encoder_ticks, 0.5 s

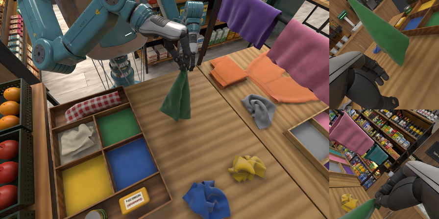R joints 72 9 -49 100 21 -73 36, 607 43 1101, 46 23 -86, 76 40 51, 0, tips 14 42 125, 20 50 126, 4 49 126. L joints 16 21 -1 133 35 -90 -4, 453 208 904, 13 -7 -99, -88 46 -15, 38, tips 15 -20 125, 21 -73 125, 4 -73 126. Torso joints 275. Base. Camera 858 -183 1379, -44 30 -85, 52 86 4
2873,2155,1489,3190,2291,1215,2461,0,14,42,125,20,50,126,4,49,126,2233,2289,2033,3557,2450,1023,2004,38,15,-20,125,21,-73,125,4,-73,126,275,0,0,2048

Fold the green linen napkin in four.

2865,2184,1495,3264,2322,1174,2469,0,17,61,117,20,38,120,5,41,122,2262,2331,2051,3484,2611,1056,1868,38,15,-20,125,21,-74,125,4,-73,125,274,0,0,2048
